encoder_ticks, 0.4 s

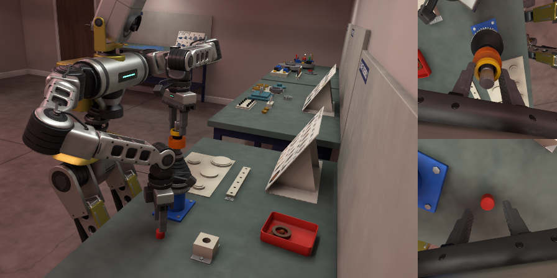R joints 79 60 -106 114 -106 69 17, 371 -257 52, 0 0 -100, 64 -77 0, 50. L joints 107 -4 -91 87 -73 89 -30, 348 -105 285, 0 0 -100, -86 50 0, 40. Torso joints 411. Base. Camera 745 -1009 632, -29 89 -35, 94 33 7
2944,2734,843,3342,839,2833,2244,50,3267,2005,1018,3039,1218,3065,1712,40,411,0,0,2048

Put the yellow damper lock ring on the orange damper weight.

2945,2734,844,3342,839,2833,2244,50,3261,2005,1013,3043,1212,3058,1714,30,411,0,0,2048
